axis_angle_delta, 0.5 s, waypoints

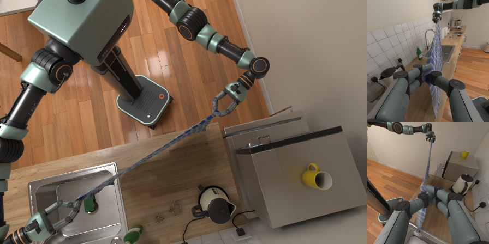R 389 -615 473, 36 82 -44, 93 -34 13, 0, tips 0 5 141, 12 3 147, -12 5 147. L 649 -53 448, -23 -92 -32, -94 29 -19, 0, tips 0 2 144, 12 0 144, -12 -2 147. Camera 627 -266 1225, -9 14 -99, 85 52 0

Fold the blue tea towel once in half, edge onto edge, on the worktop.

right position: 0.1 -0.1 0.4; rotation: 0.38 0.25 -0.89 0.5; thumb: 0.0 2.5 -1.9; index: 0.0 -2.7 -1.7; middle: 0.0 -2.7 -1.7
left position: 0.1 0.0 0.2; rotation: 0.46 0.86 0.23 0.6; thumb: 0.0 -3.0 -2.2; index: 0.0 2.2 -1.4; middle: 0.0 2.6 -1.7
